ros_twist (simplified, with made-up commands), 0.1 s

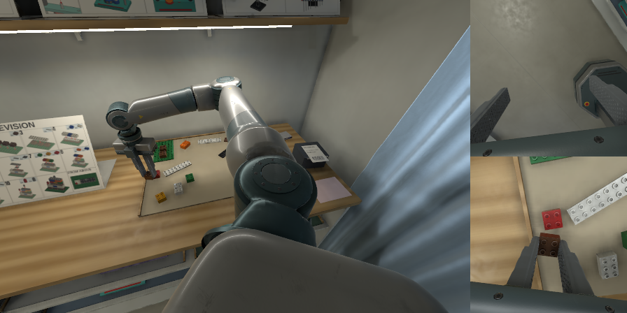R 558 -430 64, 0 0 -100, -96 -27 0, 30. L 495 490 424, 0 0 -100, 0 -100 0, 128. Base. Head -72 41. Camera 80 -80 578, 22 -72 -66, -95 -30 0

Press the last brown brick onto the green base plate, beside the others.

right_twist: {linear: {x: 0.105, y: -0.213, z: 0.053}, angular: {x: 0.02, y: 0.00, z: 0.27}}
right_gripper: {position: 0.000}
left_twist: {linear: {x: 0.000, y: 0.000, z: 0.000}, angular: {x: 0.00, y: 0.00, z: 0.00}}
left_gripper: {position: 0.128}
cmd_vel: {linear: {x: 0.000, y: 0.000}, angular: {z: 0.00}}
head: {pan: 0.00, tilt: 0.00}
